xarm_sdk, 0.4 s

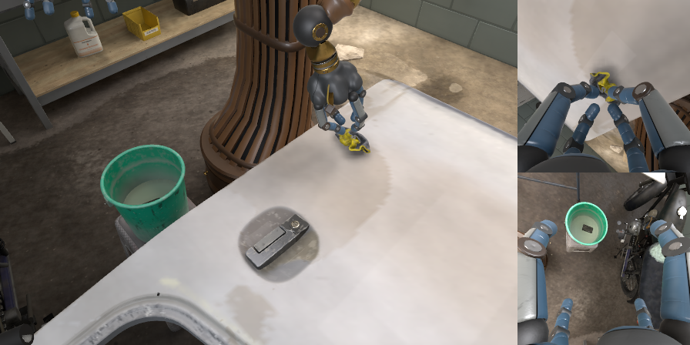R 637 35 1153, 29 38 -88, 76 -65 -3, 195, tips 0 -110 179, 109 0 179, 0 109 179, -109 0 179. L 260 673 940, -27 26 -93, 96 -5 -29, 28, tips 0 24 179, 24 0 179, 0 -24 179, -24 0 179. Camera 908 1099 1599, -42 -52 -75, -75 66 -4
right.set_servo_cartesian([637.3, 34.8, 1153.2, -178.0, -28.6, 48.4])
right.set_gripper_position(850)
right.move_thumb(0.0, -109.6, 178.9)
right.move_index(109.4, -0.1, 179.0)
right.move_middle(0.0, 109.4, 179.0)
right.move_ring(-109.4, -0.1, 179.0)
left.set_servo_cartesian([260.1, 673.3, 940.2, -162.6, -13.7, 82.8])
left.set_gripper_position(122)
left.move_thumb(0.0, 23.9, 179.2)
left.move_index(24.2, -0.1, 178.5)
left.move_middle(0.0, -23.8, 178.5)
left.move_ring(-24.2, -0.1, 179.2)

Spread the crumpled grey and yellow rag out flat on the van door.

right.set_servo_cartesian([637.4, 35.3, 1153.1, -178.0, -28.6, 48.4])
left.set_servo_cartesian([252.7, 686.9, 895.6, -162.5, -14.2, 82.8])
left.set_gripper_position(125)
left.move_index(24.1, -0.1, 178.5)
left.move_middle(0.0, -23.9, 178.5)
left.move_ring(-24.5, -0.1, 178.5)
